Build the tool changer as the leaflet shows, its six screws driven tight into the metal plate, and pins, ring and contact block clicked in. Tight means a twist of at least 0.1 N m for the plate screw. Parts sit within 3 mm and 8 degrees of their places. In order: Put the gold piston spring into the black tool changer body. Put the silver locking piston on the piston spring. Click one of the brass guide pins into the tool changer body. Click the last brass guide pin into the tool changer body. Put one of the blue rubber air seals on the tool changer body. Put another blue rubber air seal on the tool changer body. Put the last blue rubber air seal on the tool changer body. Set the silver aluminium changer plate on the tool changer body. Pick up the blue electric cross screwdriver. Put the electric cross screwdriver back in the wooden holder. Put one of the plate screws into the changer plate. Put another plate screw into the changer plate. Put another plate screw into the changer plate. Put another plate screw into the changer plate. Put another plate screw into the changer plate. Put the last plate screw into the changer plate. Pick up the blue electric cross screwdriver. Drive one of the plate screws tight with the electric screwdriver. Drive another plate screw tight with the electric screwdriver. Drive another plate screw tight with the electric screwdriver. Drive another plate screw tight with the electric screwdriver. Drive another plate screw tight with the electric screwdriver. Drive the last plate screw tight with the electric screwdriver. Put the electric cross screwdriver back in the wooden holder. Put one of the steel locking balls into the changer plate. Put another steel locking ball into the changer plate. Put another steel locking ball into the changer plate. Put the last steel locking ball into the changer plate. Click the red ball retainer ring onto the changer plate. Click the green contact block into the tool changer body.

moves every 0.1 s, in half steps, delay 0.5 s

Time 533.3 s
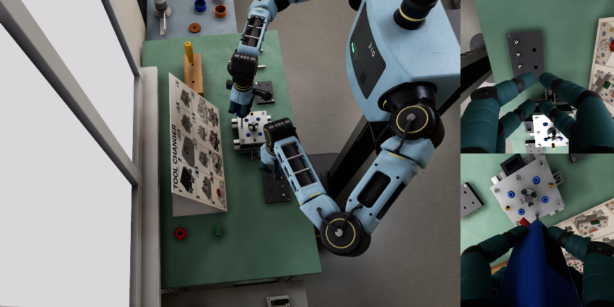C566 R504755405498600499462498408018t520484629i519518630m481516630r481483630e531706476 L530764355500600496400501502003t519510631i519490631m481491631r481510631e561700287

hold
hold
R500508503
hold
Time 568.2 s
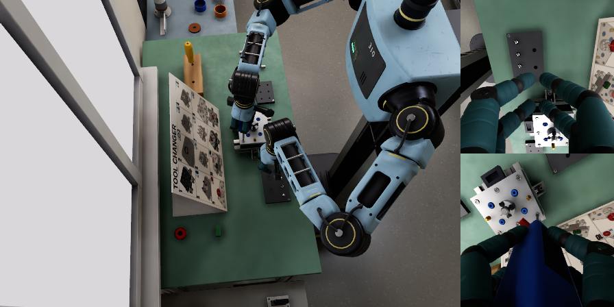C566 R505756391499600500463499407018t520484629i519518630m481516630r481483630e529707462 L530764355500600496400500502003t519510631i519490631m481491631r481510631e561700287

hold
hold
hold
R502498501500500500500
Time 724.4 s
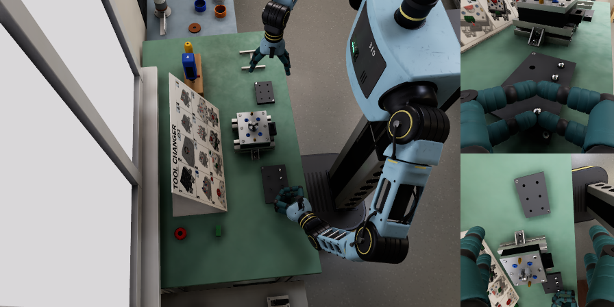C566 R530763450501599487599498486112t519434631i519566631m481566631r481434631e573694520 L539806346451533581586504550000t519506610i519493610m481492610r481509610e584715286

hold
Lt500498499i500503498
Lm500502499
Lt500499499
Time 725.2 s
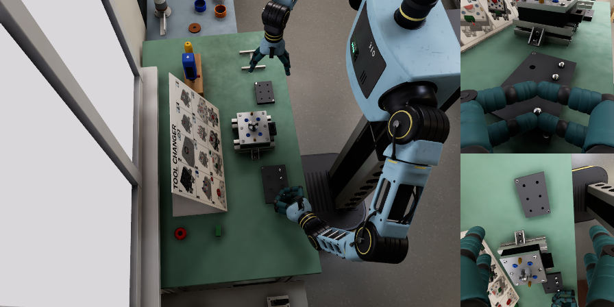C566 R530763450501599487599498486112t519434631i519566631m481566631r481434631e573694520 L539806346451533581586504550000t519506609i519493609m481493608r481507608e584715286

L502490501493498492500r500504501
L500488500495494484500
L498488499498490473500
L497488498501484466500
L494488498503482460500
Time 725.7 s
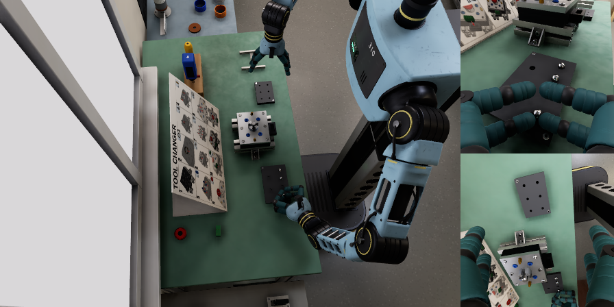C566 R529763450501599487599498486112t519434631i519566631m481566631r481434631e573694520 L539805346452535580586503550008t519512609i519488609m481488609r481512608e585713285

L496488499504480458500
L496490499503478460500
L497492498503476460500
L497492498502474461500
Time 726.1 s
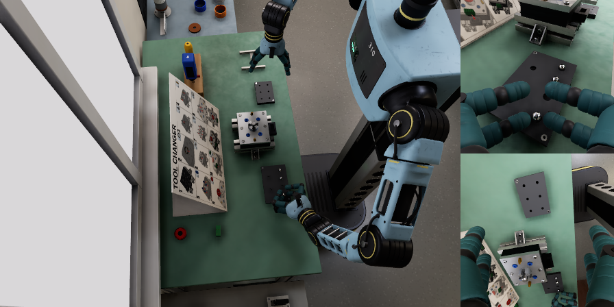C566 R530763450501599487599498486112t519434631i519566631m481566631r481434631e573694520 L539804346453543577584495554013t519514609i519485609m481485609r481514609e585709282

L497492498502474461500
L497494500500474463500
L496496499500474463500
L496496499500472463500
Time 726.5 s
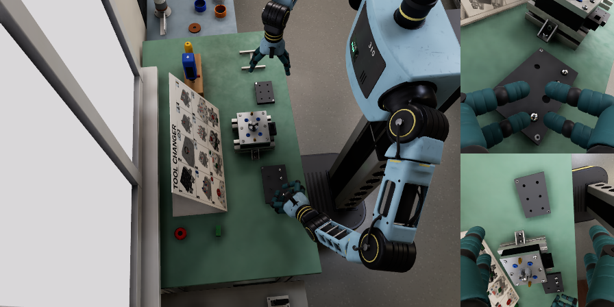C566 R530763450501599487599498486112t519434631i519566631m481566631r481434631e573694520 L538802346455553572573475564013t519514609i519485609m481485609r481514609e584705280

L497496498500470463500
L500498497499470464500
L501500496498468466500
L501500496498468466500
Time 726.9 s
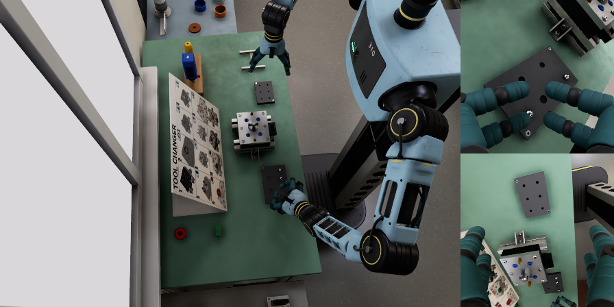C566 R530763450501599487599498486112t519434631i519566631m481566631r481434631e573694520 L537802345458563565554459574013t519514609i519485609m481485609r481514609e583702278

L501500496498468466500
L499500494498466469500
L499500494497466470500
L499500494497464470500
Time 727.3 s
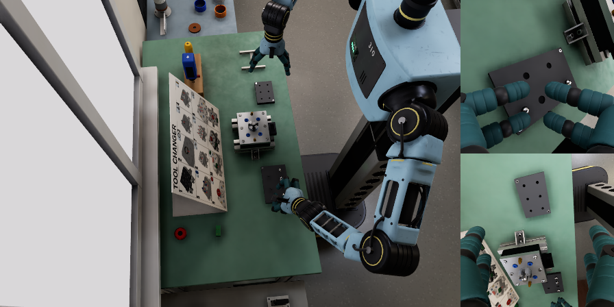C566 R530763450501599487599498486112t519434631i519566631m481566631r481434631e573694520 L536802344462572558529450581013t519514609i519485609m481485609r481514609e584701278

L501502496494464471500
L502504497494464471500
L504506495493462472500e498510506
L504506495495462474500
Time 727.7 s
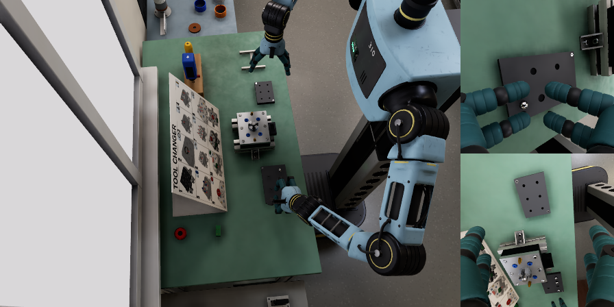C566 R530763450501599487599498486112t519434631i519566631m481566631r481434631e573694520 L537802343466580550502448585013t519514609i519485609m481485609r481514609e588703278

L504504495494462475500
L506504495494462475500
L506504495491460476500
L507504498492460477500
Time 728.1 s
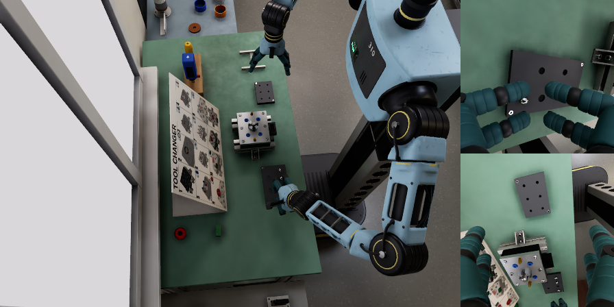C566 R530763450501599487599498486112t519434631i519566631m481566631r481434631e573694520 L537803342472587541474452584013t519514609i519485609m481485609r481514609e589705279

L505504496491460478500
L505504496490460480500
L505506496488460479500
L508506496489458482500
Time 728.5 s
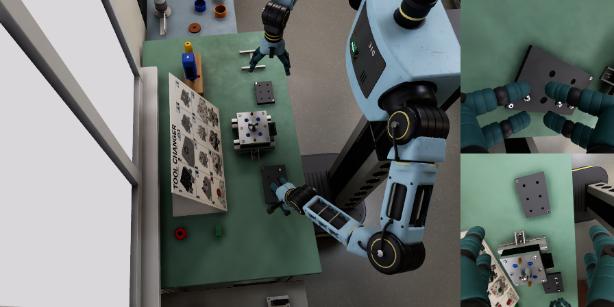C566 R530763450501599487599498486112t519434631i519566631m481566631r481434631e573694520 L538804341477592531449461576013t519514609i519485609m481485609r481514609e589707280

L506506495489458482500
L508506496488458483500
L507506498488458483500
L507506498486458485500
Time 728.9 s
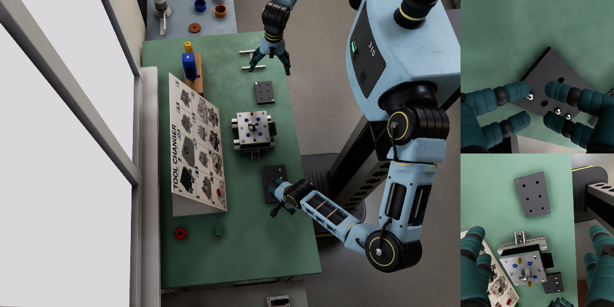C566 R530763450501599487599498486112t519434631i519566631m481566631r481434631e573694520 L540804341483596521427473563013t519514609i519485609m481485609r481514609e589710282

L508508499485458486500
L510508497484458488500
L511510498486458489500
L510510500489458492500
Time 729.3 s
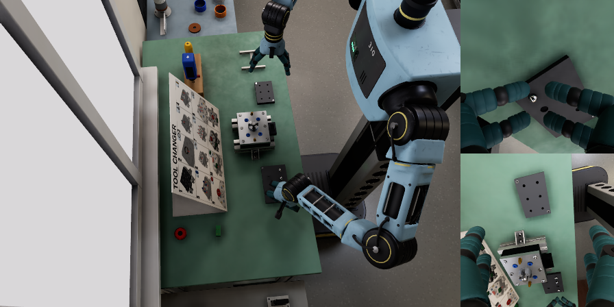C566 R530763450501599487599498486112t519434631i519566631m481566631r481434631e573694520 L541805340490599511411486543013t519514609i519485609m481485609r481514609e588714285

L507510500494462495500
L506510502497470498500
L507508500498478499500
L504508501
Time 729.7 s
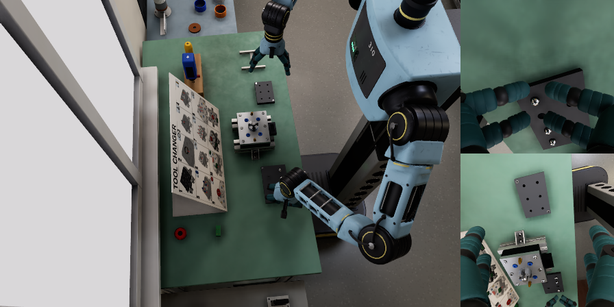C566 R530763450501599487599498486112t519434631i519566631m481566631r481434631e573694520 L543807340497600501402497520013t519514609i519485609m481485609r481514609e588718288

L503506500
L501506498
L503504500
hold
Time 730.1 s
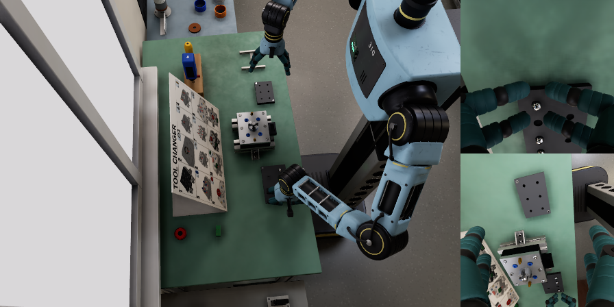C566 R530763450501599487599498486112t519434631i519566631m481566631r481434631e573694520 L544809340501600497400501498013t519514609i519485609m481485609r481514609e588720291

L503502500
hold
hold
hold
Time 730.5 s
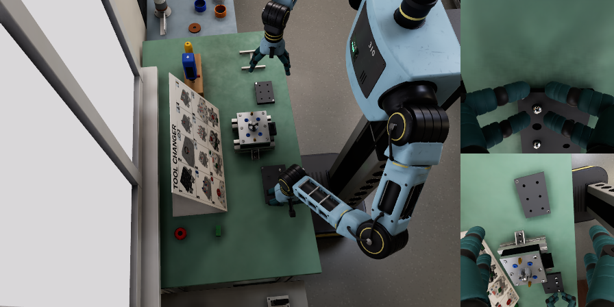C566 R530763450501599487599498486112t519434631i519566631m481566631r481434631e573694520 L544810340501600497400501495013t519514609i519485609m481485609r481514609e588721291

L500502500
L500506500
L500508500
L500506500
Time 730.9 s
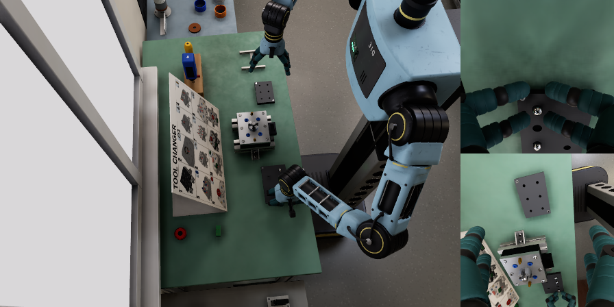C566 R530763450501599487599498486112t519434631i519566631m481566631r481434631e573694520 L544810340501600496400501495013t519514609i519485609m481485609r481514609e588721291

L500504500
hold
hold
hold
L501500498
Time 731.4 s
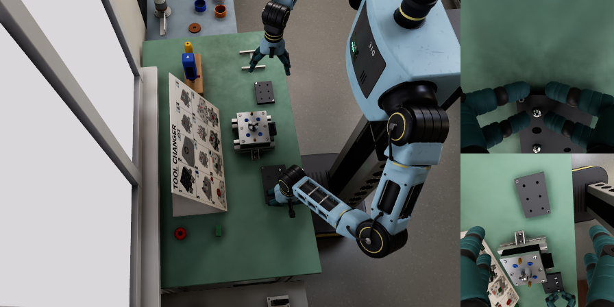C566 R530763450501599487599498486112t519434631i519566631m481566631r481434631e573694520 L544811340501600496400501495013t519514609i519485609m481485609r481514609e588721292

L502500497
hold
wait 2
Lt500495500i500505500m500505500r500495500
hold
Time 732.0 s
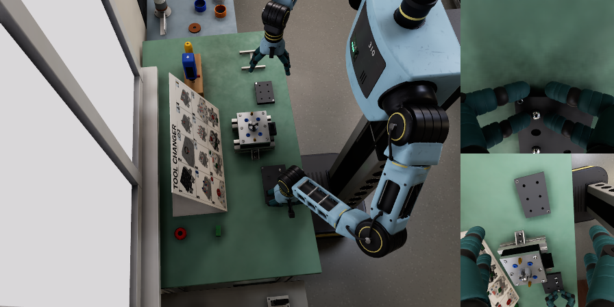C566 R530763450501599487599498486112t519434631i519566631m481566631r481434631e573694520 L544812340501600496400500495013t519514609i519485609m481485609r481514609e588721292

Li500505500r500495500
Lt500495500i500505500m500505500r500495500
Lt500495500i500505500m500499500r500500499
Lt500495500i500505500r500500499
Lt500500499i500501499m500502498r500497498
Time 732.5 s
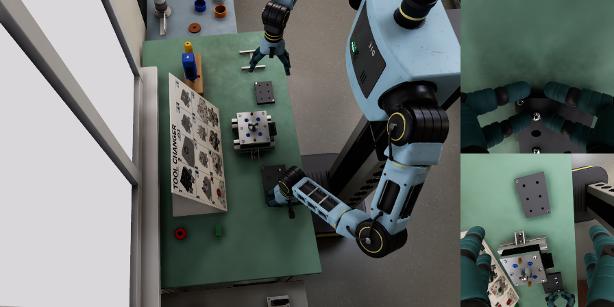C566 R530763450501599487599498486112t519434631i519566631m481566631r481434631e573694520 L544812340501600496400500495007t519511609i519488609m481488609r481512609e588721292

Lt500500498i500503497m500506497r500494497
hold
Lt500498499m500506498r500495498
Li500503498m500506497
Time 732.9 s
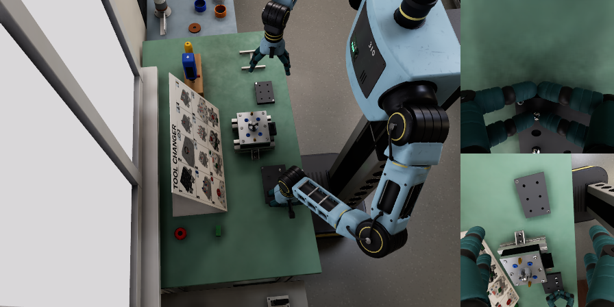C566 R530763450501599487599498486112t519434631i519566631m481566631r481434631e573694520 L544812340501600497400500495000t519506609i519493609m481489609r481510609e588721292

Lt500497499i500504498r500494497
Lt500497498i500504497m500507496r500493496
Li500505496m500508495r500492495
Lt500497498
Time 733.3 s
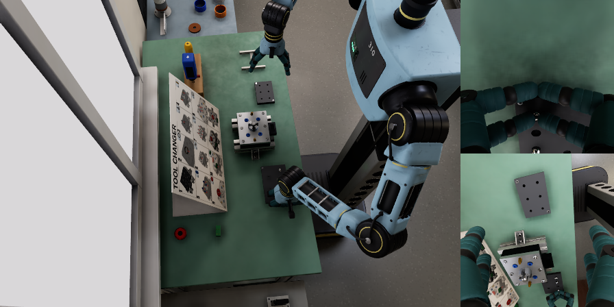C566 R530763450501599487599498486112t519434631i519566631m481566631r481434631e573694520 L544812340501600497400500495000t519507608i519494608m481490609r481509609e588721292

Lt500497498i500506496m500509494r500491494
Lt500496498i500506496
Lt500496497i500507495m500510493r500490493
Lm500511493
Lt500495496i500508494m500511492r500489492
hold
Li500509493m500512491r500488491
Lt500495496m500513491
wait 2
L503500500
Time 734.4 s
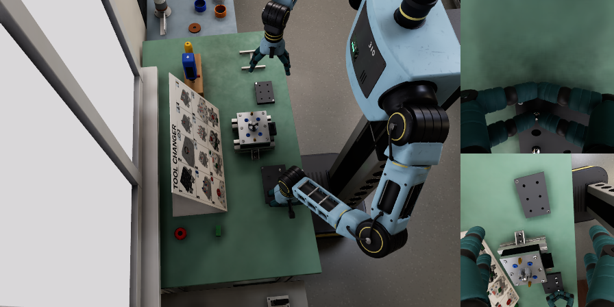C566 R530763450501599487599498486112t519434631i519566631m481566631r481434631e573694520 L544812340501600497400500495000t519505607i519495608m481491609r481509609e588721292

L503498500r500487490
L503496500
L503494500
L503492500
hold
L500496500
hold
L500498500
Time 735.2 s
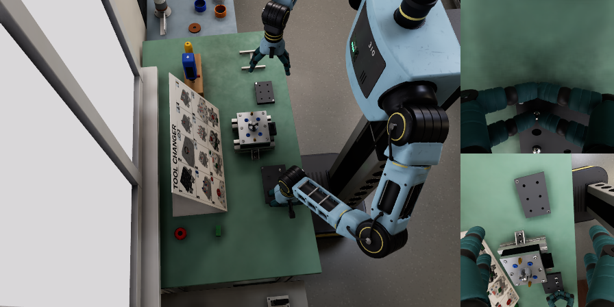C566 R529763450501599487599498486112t519434631i519566631m481566631r481434631e573694520 L544811340501600496400501495000t519505607i519495608m481491610r481509610e588721291

hold
hold
hold
hold
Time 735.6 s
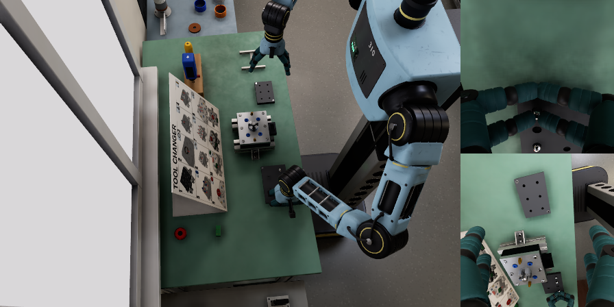C566 R530763450501599487599498486112t519434631i519566631m481566631r481434631e573694520 L544810340501600496400500495000t519505607i519495608m481491610r481509610e588721291

L502500501
L500500503
L499500504
L501500506
L501500508
L501498508
L500498510
L501498508
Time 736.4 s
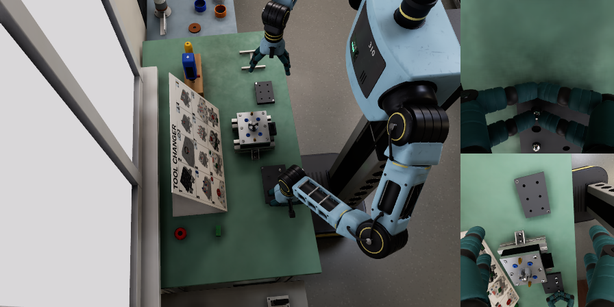C566 R530763450501599487599498486112t519434631i519566631m481566631r481434631e573694520 L544810340501600496400501495000t519505607i519495608m481491610r481509610e588721291

L501498508
L502498507
L501500506
L499502504
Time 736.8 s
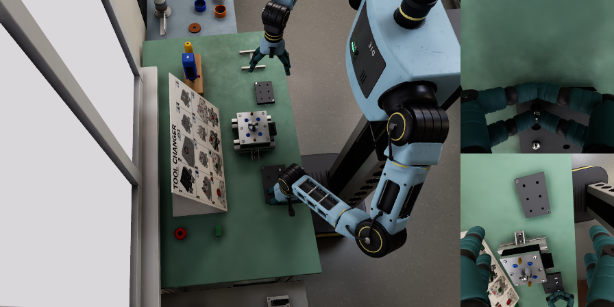C566 R530763450501599487599498486112t519434631i519566631m481566631r481434631e573694520 L544810342501600496400501495000t519505607i519495608m481491610r481509610e588722292

L500502503
hold
hold
hold
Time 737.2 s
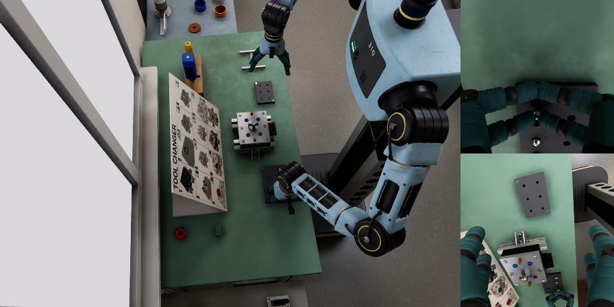C566 R530763450501599487599498486112t519434631i519566631m481566631r481434631e573694520 L544810343501600496400500495000t519505607i519495608m481491610r481509610e588722293

hold
hold
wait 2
L503502500t500496497i500507494m500511491r500489491
Lt500501499i500501498m500505495r500495495
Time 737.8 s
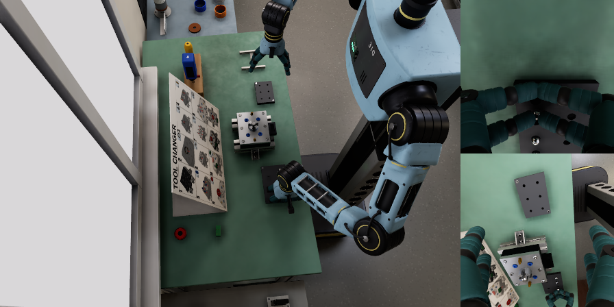C566 R530763450501599487599498486112t519434631i519566631m481566631r481434631e573694520 L544810344501600497400500495000t519505607i519495608m481491610r481509610e587723293

L503504500t500507501i500493500m500497498r500503498
Lt500509502i500491502m500495500r500506500
L502502501m500494501r500507501
Lt500504501m500495501r500506501
Lm500498500r500503500
Lr500501500
Li500499500r500499500
L502502501
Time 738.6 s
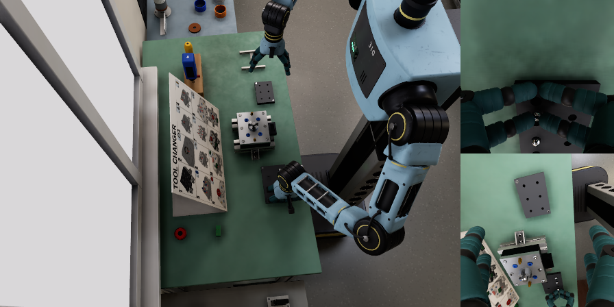C566 R530763450501599487599498486112t519434631i519566631m481566631r481434631e573694520 L544811344501600497400501495007t519512609i519489608m481488608r481512608e587723293

L502504501
hold
hold
hold
L502500501
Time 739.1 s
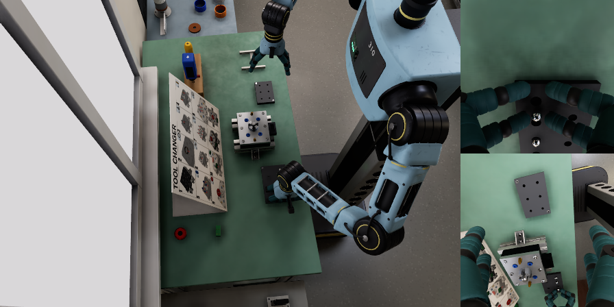C566 R530763450501599487599498486112t519434631i519566631m481566631r481434631e573694520 L544811344501600496400501495013t519515609i519485609m481485609r481515609e587723294

hold
hold
L501500498
hold
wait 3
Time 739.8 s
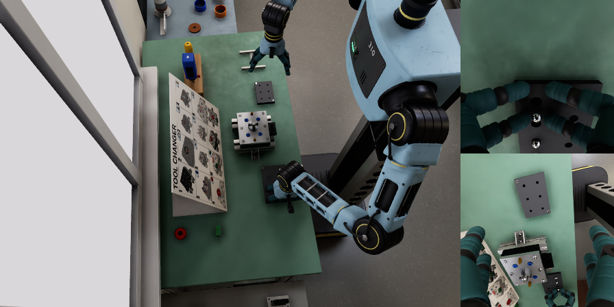C566 R530763450501599487599498486112t519434631i519566631m481566631r481434631e573694520 L544812344501600496400500495013t519515609i519485609m481485609r481515609e587723294

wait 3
Lt500495500i500505500m500505500r500495500
hold
Lt500495500i500505500m500505500r500495500
Lt500495500i500505500m500499500r500501500
Lt500495500i500505500m500499500r500501500
Lt500495500i500505500
Lt500500499i500501498m500503498r500497498
Lt500500498i500502497m500506497r500494497
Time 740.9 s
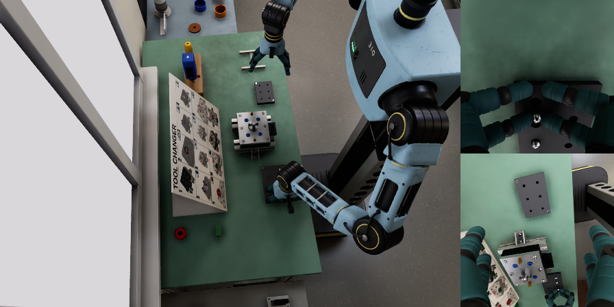C566 R530763450501599487599498486112t519434631i519566631m481566631r481434631e573694520 L544812344501600497400500495005t519510609i519489609m481488610r481512610e587723294

hold
Lt500498498i500504497m500506497r500494497
Li500503498
Lt500498499
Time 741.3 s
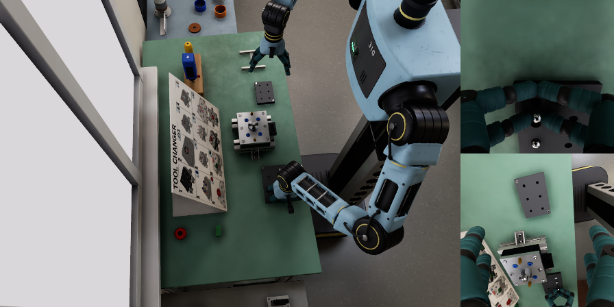C566 R530763450501599487599498486112t519434631i519566631m481566631r481434631e573694520 L544812344501600496400501495000t519507608i519493608m481488609r481511609e587723294

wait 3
L503498500
L503496500
L503494500
L501494498
L501494498
L501494498
hold
hold
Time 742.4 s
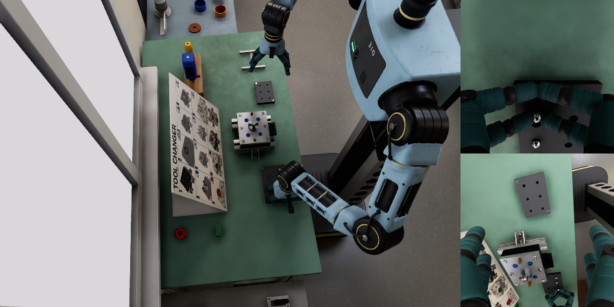C566 R530763450501599487599498486112t519434631i519566631m481566631r481434631e573694520 L544811344501600496400500495000t519506608i519494608m481489609r481511609e587723294

hold
L501498498
L501494498
L501490498
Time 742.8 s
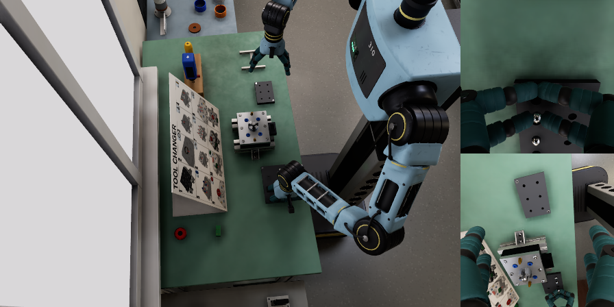C566 R530763450501599487599498486112t519434631i519566631m481566631r481434631e573694520 L544810344501600496400500495000t519506608i519494608m481489609r481511609e587723293

L501484498
L501482498
L501480498
L500480503
L501480506
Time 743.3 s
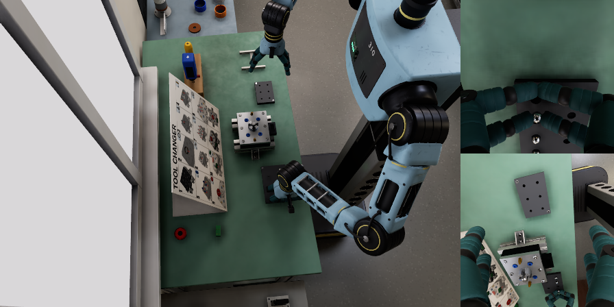C566 R530763450501599487599498486112t519434631i519566631m481566631r481434631e573694520 L544810344501600497400500495000t519506608i519494608m481489609r481511609e587722293

L501480506
L501478506
L500480507
L500480507
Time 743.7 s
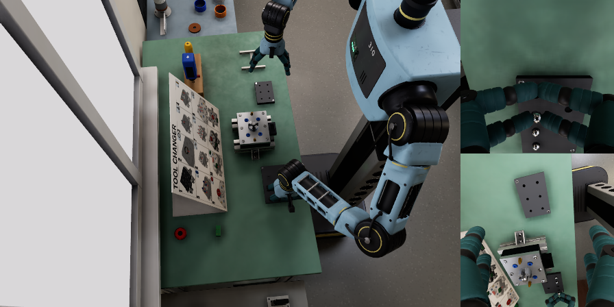C566 R530763450501599487599498486112t519434631i519566631m481566631r481434631e573694520 L543806344501600496400500495000t519506608i519494608m481489609r481511609e588721292

L500482507
L498484506
L498488506
L498490503
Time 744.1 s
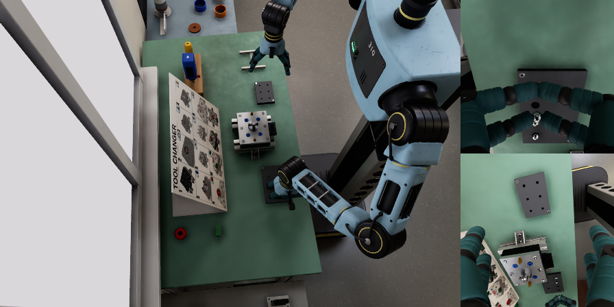C566 R530763450501599487599498486112t519434631i519566631m481566631r481434631e573694520 L543803345501600497400500495000t519506608i519494608m481489609r481511609e587721291

L500492503
L500494503
hold
L502498501
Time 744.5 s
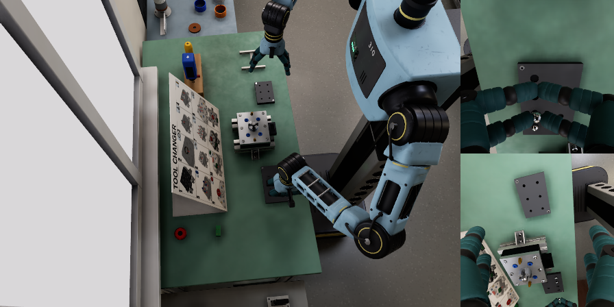C566 R530763450501599487599498486112t519434631i519566631m481566631r481434631e573694520 L543800346501600496400500495000t519506608i519494608m481489609r481511609e587720291

hold
hold
L502498501
L501496506
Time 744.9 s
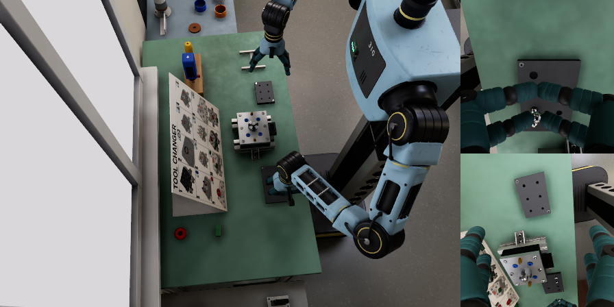C566 R530763450501599487599498486112t519434631i519566631m481566631r481434631e573694520 L542799347501600496400500495000t519506608i519494608m481489609r481511609e586720291

L499492512
L495488516
L494484521
L493480522
L493478522
L493478522
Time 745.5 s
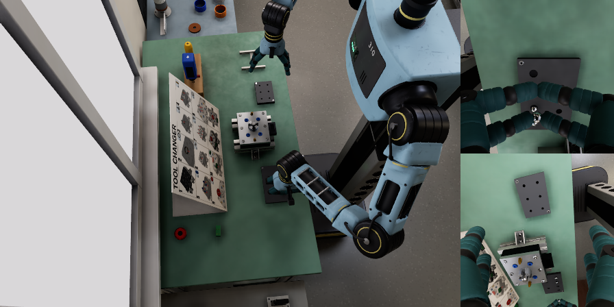C566 R530763450501599487599498486112t519434631i519566631m481566631r481434631e573694520 L542798348501600496400501495000t519506608i519494608m481489609r481511609e586721292

L490478523
L490476523
L490476523
L492478524
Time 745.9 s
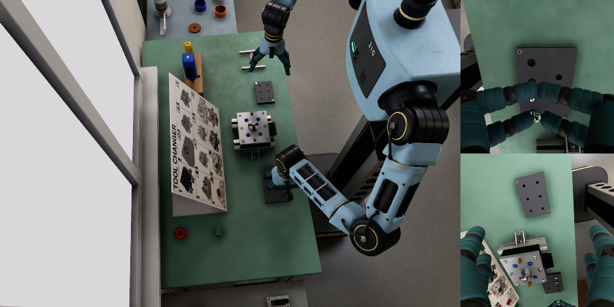C566 R530763450501599487599498486112t519434631i519566631m481566631r481434631e573694520 L541795351501600496400500495000t519506608i519494608m481489609r481511609e584722293

L492478524e479504512
L492480524
L491482526
L490484527
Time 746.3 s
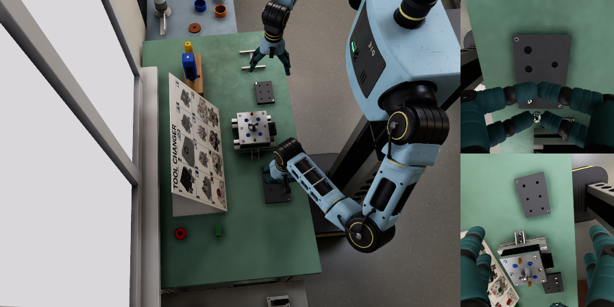C566 R530763450501599487599498486112t519434631i519566631m481566631r481434631e573694520 L539791355501600496400500495000t519506608i519494608m481489609r481511609e582723296

L488484529
L488484529
L488484529
L490486530
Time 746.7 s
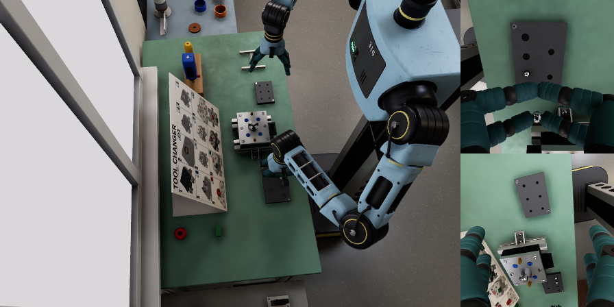C566 R530763450501599487599498486112t519434631i519566631m481566631r481434631e573694520 L537788360501600496400500495000t519506608i519494608m481489609r481511609e579724298

L490488530
L488490529
L488492529
L488494529
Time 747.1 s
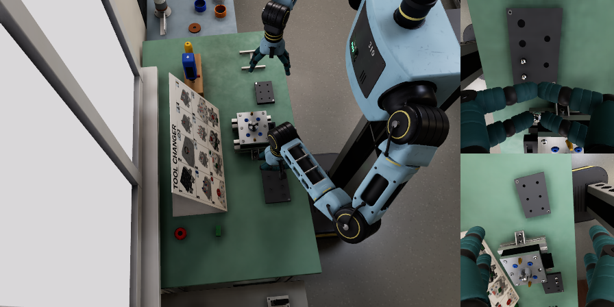C566 R530763450501599487599498486112t519434631i519566631m481566631r481434631e573694520 L535785365501600496400501495000t519506608i519494608m481489609r481511609e575726302

L486496529
L486496529
L484496531
L487498530
